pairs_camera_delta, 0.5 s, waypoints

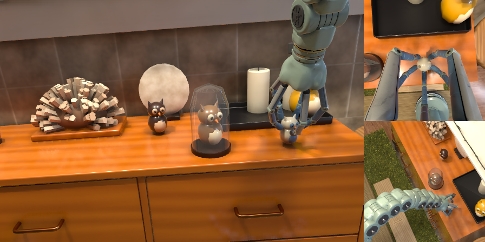R 271 6 723, 9 70 71, 57 55 -61, 40, tips 0 -27 191, 26 -8 191, 15 20 192, -16 22 191, -24 -8 192. Camera 1152, -7 -93 -36

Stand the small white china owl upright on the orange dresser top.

position x=+0 y=+0 z=+0 grip=+32 thumb thumb_x=+0 thumb_y=-14 thumb_z=+0 index index_x=+14 index_y=-5 index_z=+0 middle middle_x=+10 middle_y=+13 middle_z=+0 ring ring_x=-9 ring_y=+12 ring_z=+0 little little_x=-16 little_y=-5 little_z=+0
